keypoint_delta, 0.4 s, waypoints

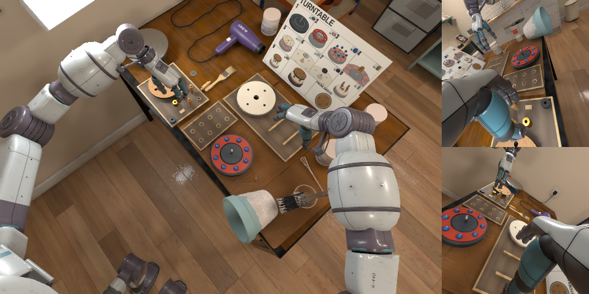R 238 792 345, 0 100 0, -61 0 80, 119, tips 21 -14 151, 30 130 153, 6 130 154. L -207 843 532, -1 100 0, -92 0 40, 51, tips 22 -22 153, 33 -94 155, 9 -94 155. Base. Camera 1695, -1 94 34, 100 1 0

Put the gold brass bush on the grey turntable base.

R500500500t501500500i500500500m500500500 L498513501509501494495501509t500495500i500509500m500508500 B500500500
